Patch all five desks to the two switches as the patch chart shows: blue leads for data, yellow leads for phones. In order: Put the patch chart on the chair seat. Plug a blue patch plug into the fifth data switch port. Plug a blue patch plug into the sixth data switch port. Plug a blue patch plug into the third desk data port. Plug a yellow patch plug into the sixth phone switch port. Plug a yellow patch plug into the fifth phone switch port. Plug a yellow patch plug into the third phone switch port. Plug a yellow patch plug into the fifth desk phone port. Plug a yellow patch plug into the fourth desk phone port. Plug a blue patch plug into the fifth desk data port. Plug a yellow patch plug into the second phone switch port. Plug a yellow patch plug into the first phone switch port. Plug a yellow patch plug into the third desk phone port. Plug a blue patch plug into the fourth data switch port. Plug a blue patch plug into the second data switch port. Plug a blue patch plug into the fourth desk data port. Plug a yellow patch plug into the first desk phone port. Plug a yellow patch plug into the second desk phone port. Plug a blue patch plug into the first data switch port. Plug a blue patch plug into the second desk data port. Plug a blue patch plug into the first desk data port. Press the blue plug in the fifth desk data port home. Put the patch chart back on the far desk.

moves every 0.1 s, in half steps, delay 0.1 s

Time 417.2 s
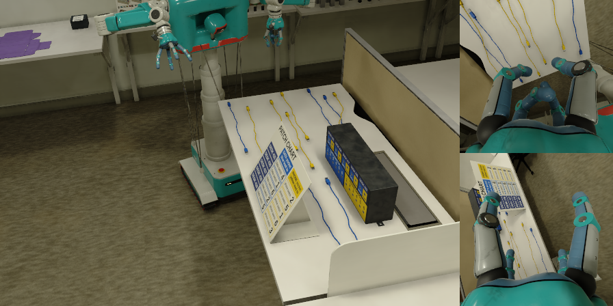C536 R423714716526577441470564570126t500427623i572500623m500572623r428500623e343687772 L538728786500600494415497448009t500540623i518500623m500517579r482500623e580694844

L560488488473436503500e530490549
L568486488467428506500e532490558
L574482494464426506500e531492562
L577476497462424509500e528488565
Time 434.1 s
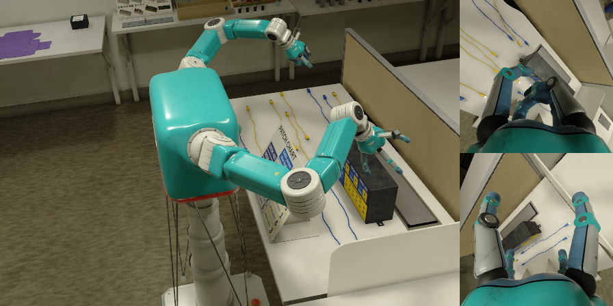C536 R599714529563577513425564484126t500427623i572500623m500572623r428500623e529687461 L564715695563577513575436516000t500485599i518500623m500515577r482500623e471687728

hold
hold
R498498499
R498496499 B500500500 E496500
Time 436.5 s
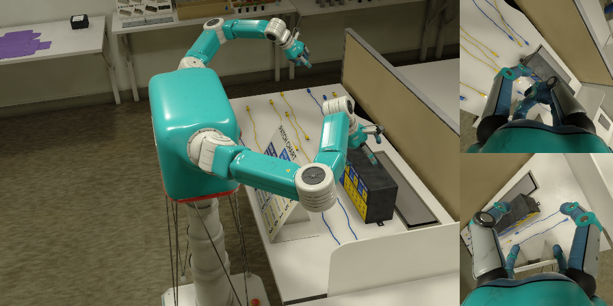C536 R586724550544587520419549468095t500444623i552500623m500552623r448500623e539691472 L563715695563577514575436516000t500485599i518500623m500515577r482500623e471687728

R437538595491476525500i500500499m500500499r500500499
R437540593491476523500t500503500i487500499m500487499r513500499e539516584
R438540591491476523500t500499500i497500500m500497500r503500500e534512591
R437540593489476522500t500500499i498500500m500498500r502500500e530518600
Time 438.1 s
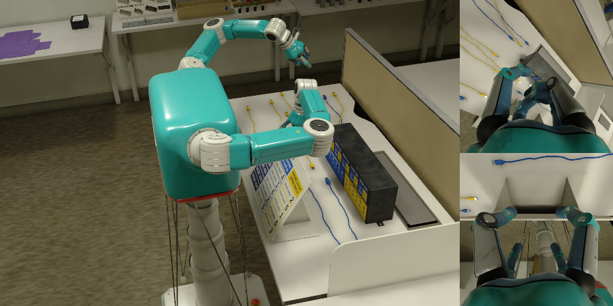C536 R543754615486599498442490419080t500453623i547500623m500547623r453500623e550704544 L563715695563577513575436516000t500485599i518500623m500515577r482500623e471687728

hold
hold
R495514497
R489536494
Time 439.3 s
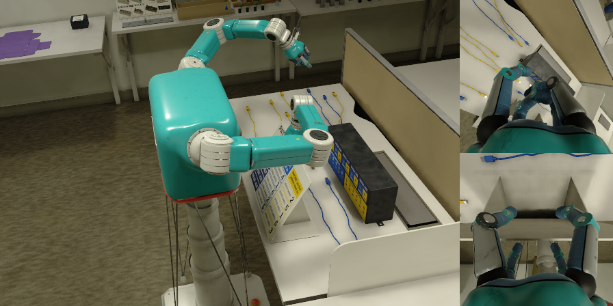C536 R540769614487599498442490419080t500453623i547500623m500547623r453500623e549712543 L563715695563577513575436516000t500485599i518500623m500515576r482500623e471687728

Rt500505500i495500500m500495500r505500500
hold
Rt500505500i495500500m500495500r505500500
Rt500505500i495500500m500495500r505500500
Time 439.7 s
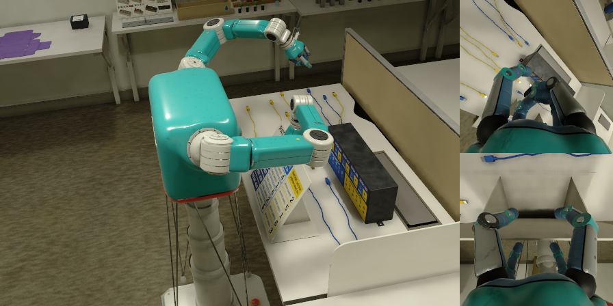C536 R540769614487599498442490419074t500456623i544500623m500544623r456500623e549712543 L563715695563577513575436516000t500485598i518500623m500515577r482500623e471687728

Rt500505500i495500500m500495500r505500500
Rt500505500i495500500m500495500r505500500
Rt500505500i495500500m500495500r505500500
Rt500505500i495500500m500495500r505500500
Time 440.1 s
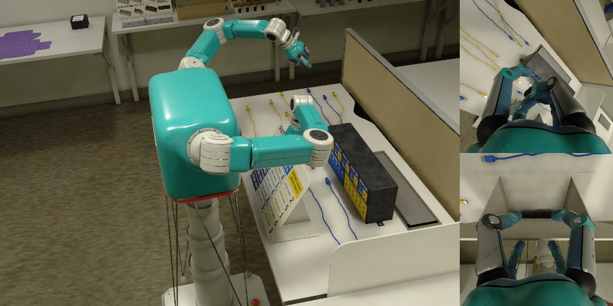C536 R540769614487599498442490419063t500462623i538500623m500538623r462500623e549712543 L563715695563577513575436516000t500485599i518500623m500515577r482500623e471687728

Rt500505500i495500500m500495500r505500500
Rt500505500i495500500m500495500r505500500
Rt500505500i495500500m500495500r505500500
Rt500505500i495500500m500495500r505500500
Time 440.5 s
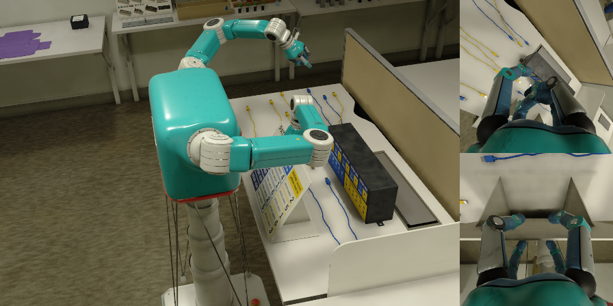C536 R540769614487599498442490419051t500468623i533500623m500533623r467500623e549712543 L563715695563577513575436516000t500485599i518500623m500515576r482500623e471687728

Rt500505500i495500500m500495500r505500500
Rt500505500i495500500m500495500r505500500
Rt500505500i495500500m500495500r505500500
Rt500505500i495500500m500495500r505500500
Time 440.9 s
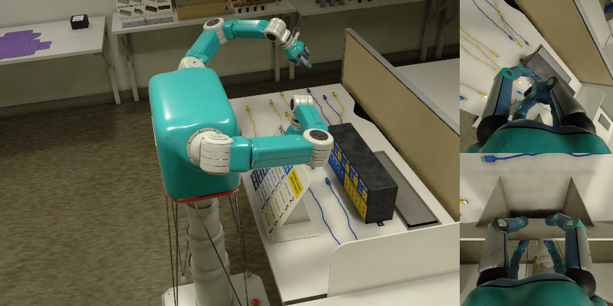C536 R540769614487599498442490419039t500475623i527500623m500527623r473500623e549712543 L563715695563577513575436516000t500485598i518500623m500515577r482500623e471687728

Rt500505500i495500500m500495500r505500500
Rt500505500i495500500m500495500r505500500
Rt500505500i495500500m500495500r505500500
Rt500505500i495500500m500495500r505500500
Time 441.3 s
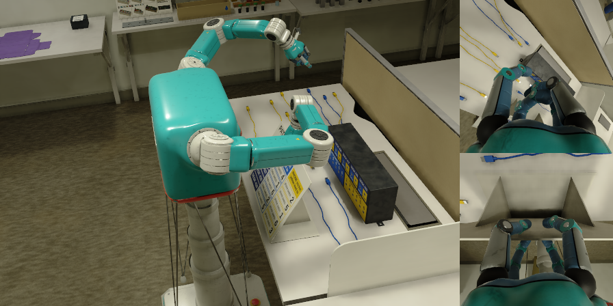C536 R540769614487599498442490419027t500481623i522500623m500522623r478500623e549712543 L563715695563577513575436516000t500485599i518500623m500515576r482500623e471687728

Rt500505500i495500500m500495500r505500500
Rt500505500i495500500m500495500r505500500
Rt500505500i495500500m500495500r505500500
Rt500505500i495500500m500499500r501500500
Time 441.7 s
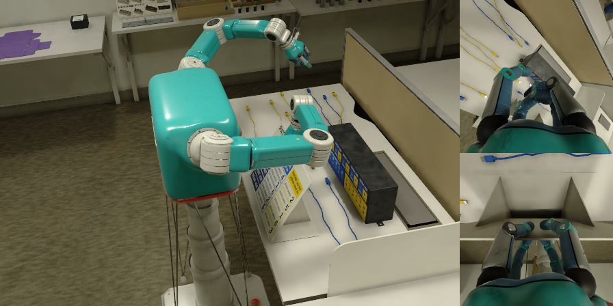C536 R540769614487599498442490419016t500487623i516500623m500516623r484500623e549712543 L563715695563577513575436516000t500485598i518500623m500515577r482500623e471687728

Rt500505500i495500500
Rt500505500i494500500
Rt500500499i494500500
Rt500499499i494500499
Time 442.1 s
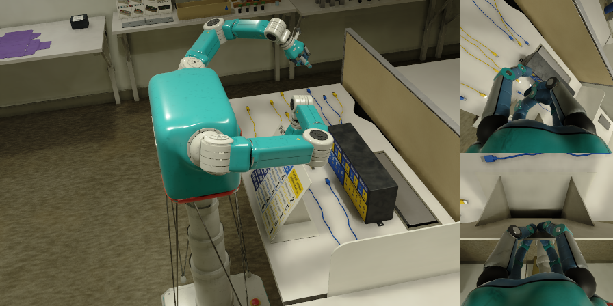C536 R540769614486599498442490419010t500492624i511500624m500516624r484500624e549712543 L563715695563577513575436516000t500485598i518500623m500515576r482500623e471687728

Rt500501499i495500499m500498499r502500499
Rt500508496i491500494m500490495r510500495
Rt500514493i483500488m500482490r518500490
R500496500t500517489i478500483m500477486r523500486
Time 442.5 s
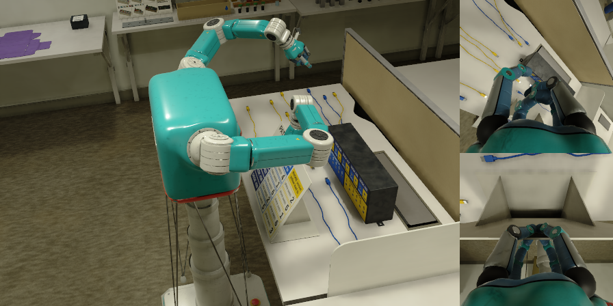C536 R540769614486599498442490419008t500493623i507500623m500514623r486500623e549712543 L563715695563577513575436516000t500485598i518500623m500515576r482500623e471687728

Rt500512493i484500490m500485492r515500492
R496494501t500514492i482500488m500482490r518500490
R490490500t500516490i479500485m500480488r520500488
R478484499t500514492i481500487m500483490r518500490
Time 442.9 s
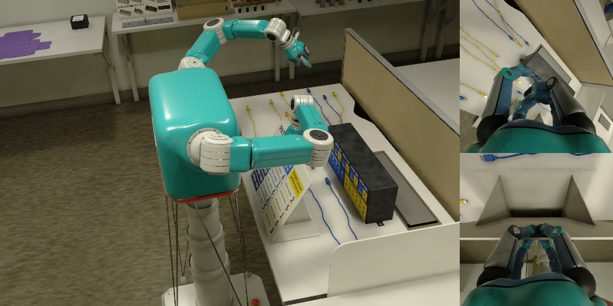C536 R540769614486599498442490419006t500493623i507500623m500513622r487500622e549712543 L563715695563577513575436516000t500485598i518500623m500515576r482500623e471687728

R464478496t500513493i483500489m500485492r515500492
R456476495t500512494i484500490m500487493r514500493
R453476492t500512493
R453478492
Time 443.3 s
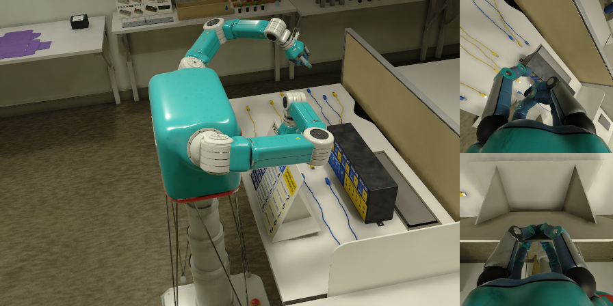C536 R532765613486599498442490419004t500494623i507500623m500512622r488500622e549711542 L563715695563577513575436516000t500485599i518500623m500515576r482500623e471687728

R451480492
R448482493
R448484493t500514491i482500488m501487492r514499491
R448484493t500515490i480500486m501485491r516499490
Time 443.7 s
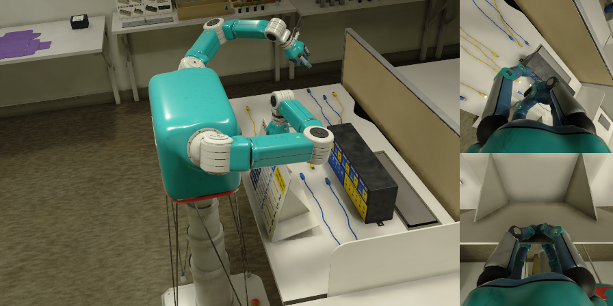C536 R522762611487599498442491419003t500494623i507500623m500511622r489500622e549710543 L563715695563577513575436516000t500485598i518500623m500515576r482500623e471687728

R452480494t500516489i479500484m501483490r517499489
R464466496500500502500m501484490r517499489e495496513
R478450495i479500485m501484491r517499489
R491436496m501485491r517499489
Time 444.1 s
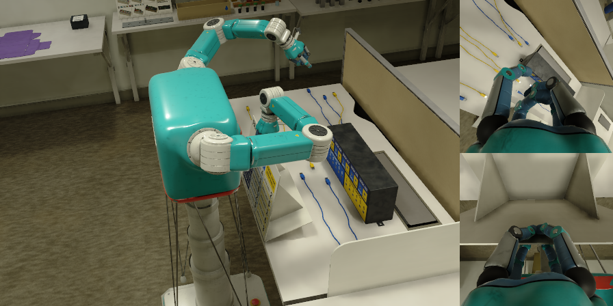C536 R513757610486599498442490419002t500494623i506500622m500510621r490500622e549709545 L563714695563577513575436516000t500485599i518500623m500515576r482500623e471687728

R499424496m501485491r517499490
R507412485500506500500m501485490r517498489
R518404463498512500500m501485491r517498490
R527406442498518500500m501485491r516498490e521426441
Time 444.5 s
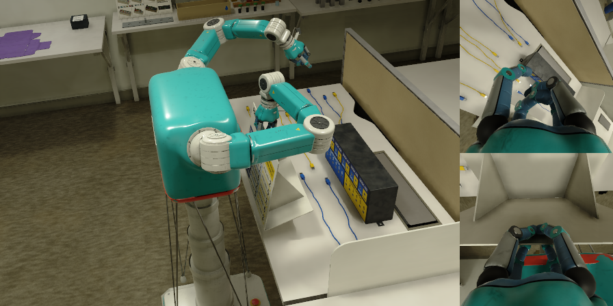C536 R514740608486599498439490421002t500494623i506500622m500510621r490500622e550701544 L563715695563577513575436516000t500485598i518500623m500515576r482500623e471687728

R533410429500522500500m501485491r516498490e519428420
R537414424500524500500m501485491r516498490e512438415
R536420426500524500500m501485491r516498490e503430411
R536420428500526500500t501517489m502485491r516497490e496436411
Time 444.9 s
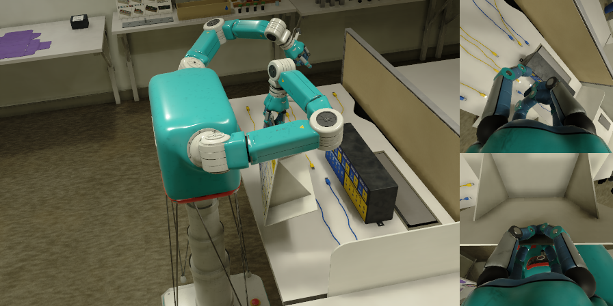C536 R522722593486599501427490432002t500494623i506500622m500510621r490500622e553687529 L563715695563577513575436516000t500485598i518500623m500515576r482500623e471687728

R535418430500526500500m502486491r516497490e491450418
R535420430498524500500m502486492r516497490e483448419
R533418429498524500500m502485491r516497490e473438416
R534420426498526500500t501517488m502486491r516497490e467446415
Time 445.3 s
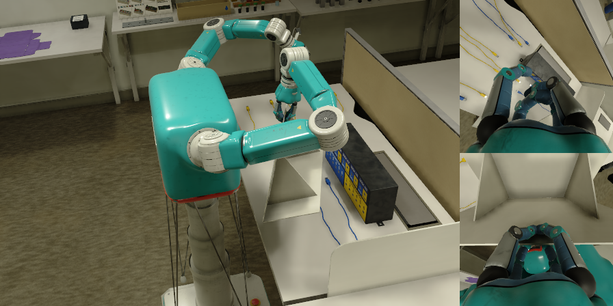C536 R530705577487599503416490447002t500494623i506500622m500510621r490500622e551675510 L563715695563577513575436516000t500485599i518500623m500515576r482500623e471687728

R538426416500528500500t501517488m502486491r516497490e458450409
R544436411500528500500t501517488m502486492r516496490e454462410
R546446408498530500500t501517488m502486492r516496490e451472414
R549460406498532500500t501517488m502486492r516496490e448482417 L498496500
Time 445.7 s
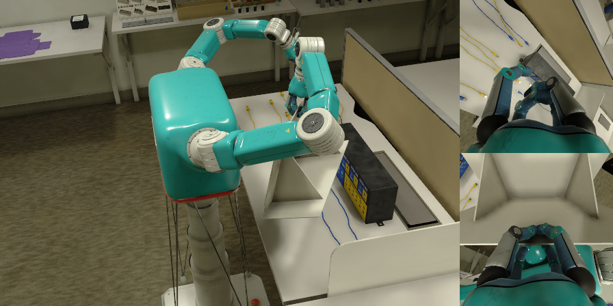C536 R539691559487599506406490466002t500495623i506500622m500510621r490500622e543664490 L563715695563577513575436516000t500485598i518500623m500515576r482500623e471687728

R550476402500532500500t501517488m502486492r516496490e449496422
R550486398500532500500t501517488m502486492r516496490e452510426
R550490398498534500500t501517488m502486492r516496490
R550492400498534500500t501517488m502486492r516495490
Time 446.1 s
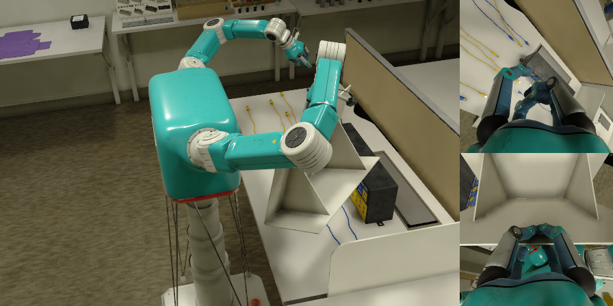C536 R550687537489599509401490490002t500495623i506500622m500510621r490500622e532663473 L563714695563577513575436516000t500485598i518500623m500515576r482500623e471687728

R551494403498534500500t501517488m502486492r516495490
R550496402500534500500m502486492r515495490
R548496402500534498500t501518487m503486492r515495490
R546496399498534498500t501518487m503487492r515495490
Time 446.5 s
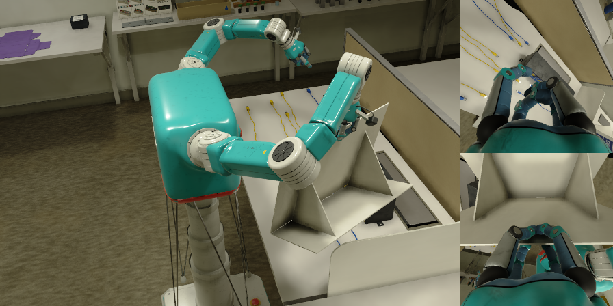C536 R562687516491599512402489516002t500495623i506500622m500510621r490500622e523666463 L563714695563577513575436516000t500485598i518500623m500515576r482500623e471687728

R546494397498534500500t501518487m503487492r515495490
R546500399498534500500t501518487m503487492r515495491
R548510402498534500500t501518487m503487492r515494491
R546530410498530500500t501518487m503487492r515494491
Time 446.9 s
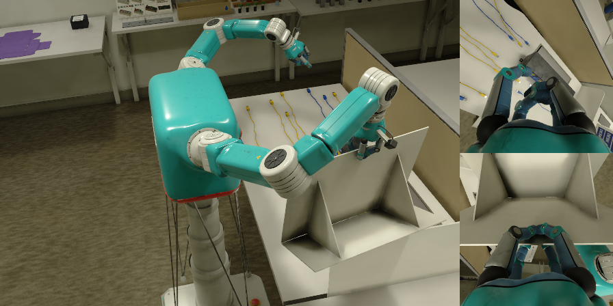C536 R572688494494599513409490541002t500495622i506500622m500510621r490500621e518668458 L563714695563577513575436516000t500485598i518500623m500515576r482500623e471687728

R539556422500524498500t501518487m503487493r515494491
R528580445500518498500t501518487m503487493r515494491
R513596470498510498500t501518487m503487493r515494491e476518479
R503604488498504500500t501518487m503487493r514494491e476516480
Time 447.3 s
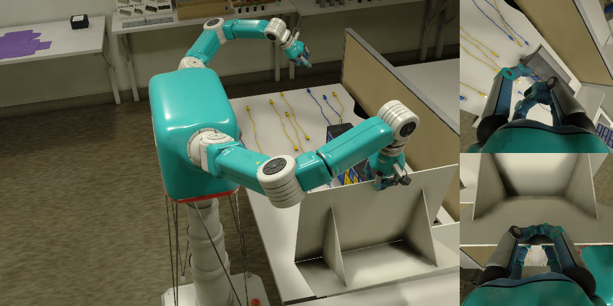C536 R580703479497599514417490555002t500495622i506500622m500510622r490500621e516672455 L563714695563577513575436516000t500485599i518500623m500515576r482500623e471687728

R498608498t501518487m503487493r514494491
R498608502t501518487m503487493r514493491
R498606502t501518486m503487492r514493491
R500600500t501518487m503488493r514493492
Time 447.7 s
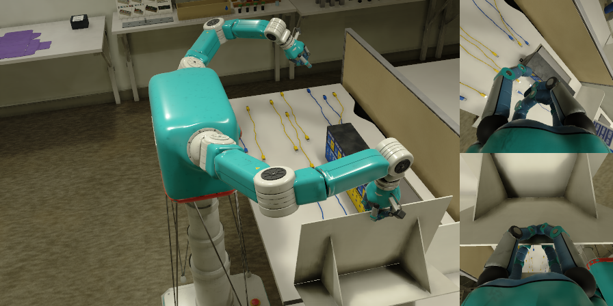C536 R581727478497599513418490556002t500495622i506500622m500510622r490500621e513677451 L563715695563577513575436516000t500485598i518500623m500515576r482500623e471687728

R500598500t501518487m503488493r514493492
R500588498t501519487m503488493r514493492
R498578498t501519487m503488493r514493492
R499564494t501519487m503488493r514493492
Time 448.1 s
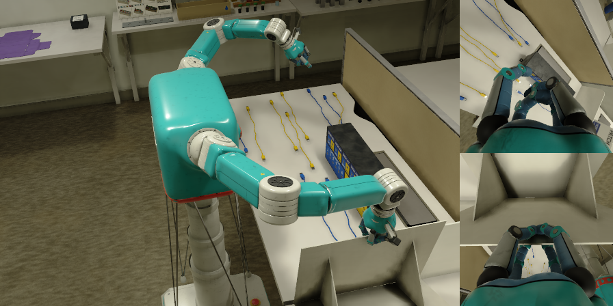C536 R581749478497599513418490556002t500495622i506500622m500510622r490500622e514682451 L563715695563577513575436516000t500485598i518500623m500515576r482500623e471687728

R498552489t501519486m503488493r514493491
R498534489t501519486m503488493r514492492
R499512496t501519486m503488493r514492492
R498498500t501519486m503488493r513492492
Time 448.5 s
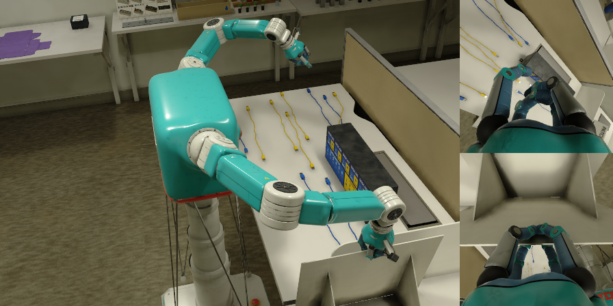C536 R581760476497599513418490556002t500495622i506500622m500510622r490500622e515686451 L563714695563577513575436516000t500485598i518500623m500515576r482500623e471687728

Rt501519486m503488493r513492492
Rt501519486m503488493r513492492
R501496488t501519486m503489494r513492492
R505500468t501519486m503489494r513492492
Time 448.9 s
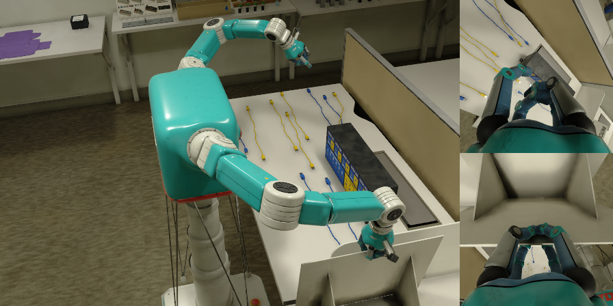C536 R581760476497599513418490556002t500495622i506500622m500510622r490500622e515687451 L563714695563577513575436516000t500485598i518500623m500515576r482500623e471687728

R508504455t501519486m503489494r513492492
R508504451500500498500t501519486m503489494r513491492
R508506451t501519486m503489494r513491492
R508510451t501519486i479501485m504489494r513491492
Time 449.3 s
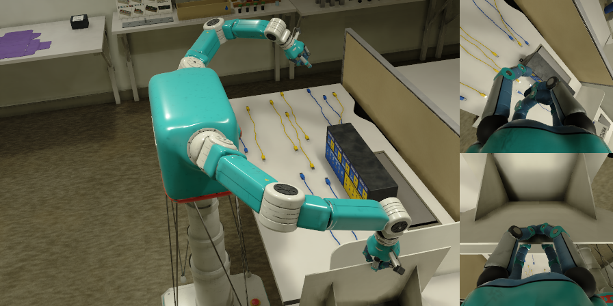C536 R583762467498599514418490556002t500494622i506500622m500510622r490500622e515688450 L563714695563577513575436516000t500485599i518500623m500515576r482500623e471687728

R508512453t501519486i478501485m504489494r513491493
R508514453t501520486i478501484m504489494r513491492
R507516457t501520486i478501484m504489494r513491493
R506516464t501520485m504489494r513491492
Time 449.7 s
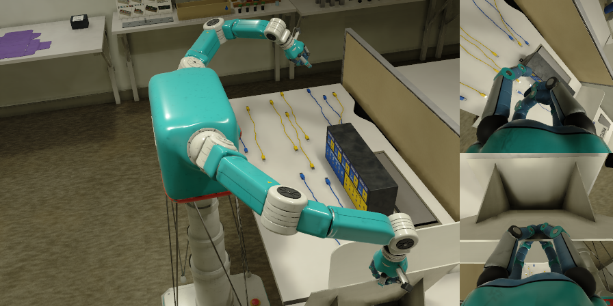C536 R585765456497599514418490556003t500494623i507500623m500510622r489500621e517691451 L563714695563577513575436516000t500485598i518500623m500515576r482500623e471687728

R502514474t501520485i477500483m504489494r513491493
R501510484t501521485m504489495r513491493
R500508490t501521485m504490495r512491493
Rt501521485i476500482m504490495r512491493
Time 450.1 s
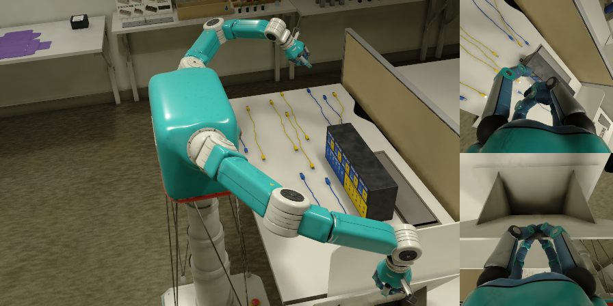C536 R586768451498599515418490556004t500493623i507500623m500510621r489500621e518693452 L563714695563577513575436516000t500485598i518500623m500515576r482500623e471687728

R498502500t501521485m504490495r512491493
Rt501521485m504490496r512491494
Rt501521485m504490496r512491494
R498498500500500500500t501521485m504490496r512492494
Rt501521485i476499481m504490496r512492494
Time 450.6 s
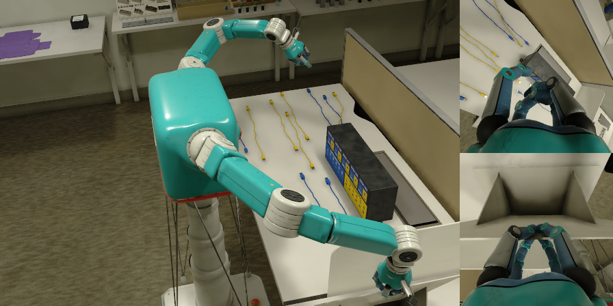C536 R586768451498599515418489556004t500493623i507500623m500511621r489500621e519694452 L563714695563577513575436516000t500485598i518500623m500515576r482500623e471687728

Rt501521485i475499481m504490496r512492494
Rt501521485i475499481m504490496r512492494
Rt501513492i484499490m503494498r508495497
Rt500502499i497500499m500499500r501499500
Rt500499500i501500500m500501500r499500500
Rt500498500i502500500m500503500r497500500
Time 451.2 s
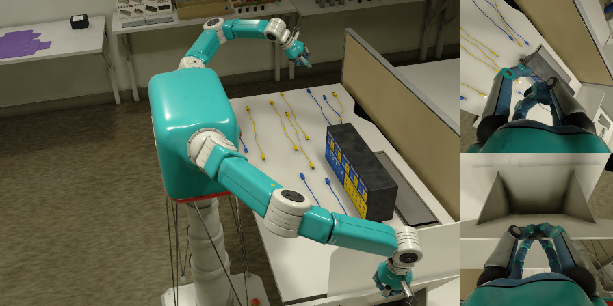C536 R586768451497599516418489556005t500492624i508500624m500511622r489500621e519694452 L563714695563577513575436516000t500485598i518500623m500515576r482500623e471687728

Rt500497499i503500499m500504500r496500500
Rt500492499i508500499m500507500r493500500
Rt500482499i518500499m500516501r484500501
Rt500475499i527500498m500523501r477500501
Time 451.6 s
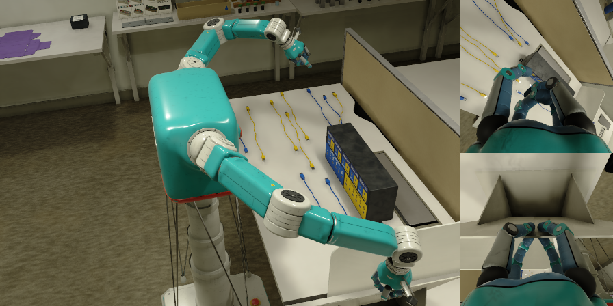C536 R586768451497599515418489556017t500486623i514500623m500516622r483500621e519694452 L563714695563577513575436516000t500485597i518500623m500515576r482500623e471687728

Rt500475500i527500500m500527502r473500502
Rt500485501i518500501m500518501r482500501
Rt500493500i508500501m500507500r492500500
Rt500498500r499500499
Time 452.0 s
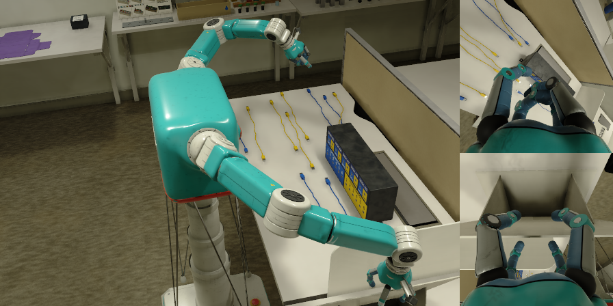C536 R586768451498599515418489556069t500459623i540500623m500542624r458500623e519694452 L563714695563577513575436516000t500485598i518500623m500515576r482500623e471687728

Rr501500500
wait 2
R498472502496500499500
R497446505494498499500
R501418525493494496500
R506402546492488490500
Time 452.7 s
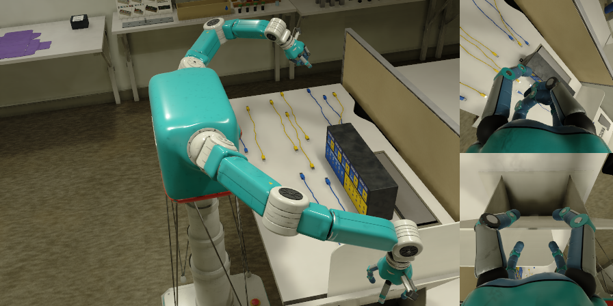C536 R586763451498599513418491556069t500458623i541500623m500541623r458500623e517691451 L563714695563577513575436516000t500485597i518500623m500515576r482500623e471687728

R513410574487480483500
R514426595484472478500
R516436606485470474500
R515440610485470472500
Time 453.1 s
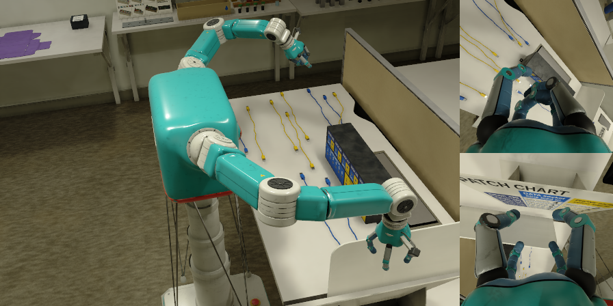C536 R589745466508600504410506544069t500458623i541500623m500541623r458500623e514683450 L563714695563577513575436516000t500485598i518500623m500515576r482500623e471687728

R515444612486468470500
R513444611488466469500
R515444614493468468500
R516444616493468468500
